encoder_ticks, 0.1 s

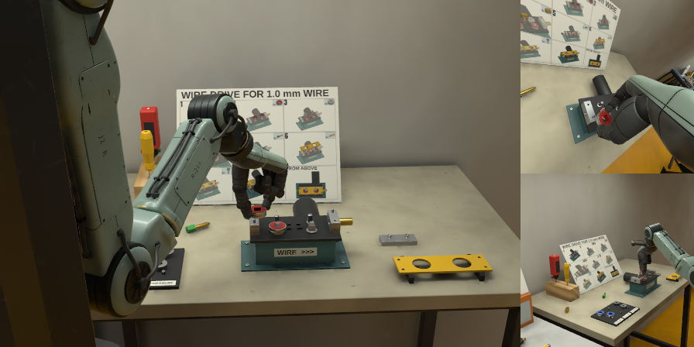R joints 4 -4 122 -13 -84 20, 528 -55 142, 0 1 -100, 90 -44 -1, 18, tips 19 31 148, 20 83 150, 8 54 76, -14 52 68. Torso joints 789. Base. Camera -461 -428 699, 85 31 -42, 34 -94 -1
2090,2008,3433,1901,1093,2279,18,19,31,148,20,83,150,8,54,76,-14,52,68,789,0,0,2048

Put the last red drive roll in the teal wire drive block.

2162,2058,3398,1937,1094,2214,2,20,41,146,21,74,148,8,53,77,-14,51,68,789,0,0,2048
